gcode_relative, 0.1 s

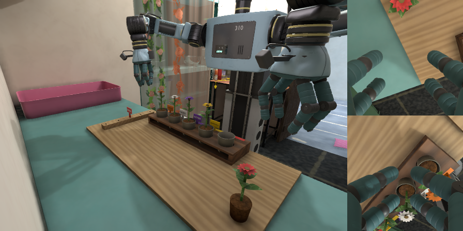R 445 -190 225, -5 10 -99, -79 -61 -2, 12, tips 19 -15 130, 19 14 130, -19 14 130, -19 -14 130. L 489 363 238, 0 0 -100, -42 -91 0, 48, tips 19 32 131, 19 -32 131, -19 -32 131, -19 32 131. Base. Camera 869 454 368, -63 -69 -36, -74 67 0

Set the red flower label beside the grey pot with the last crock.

T1 G91 G1 X4.7 Y-22.9 Z-5.5 A0.4 B0.2 C-7.0 S12.0
T1 M100 (index) 0.0 0.8 0.9
T1 M100 (middle) 0.0 0.8 0.9
T1 M100 (ring) 0.0 -1.0 0.9
T2 G91 G1 X0.0 Y-0.3 Z0.1 A0.0 B0.0 C0.0 S47.9
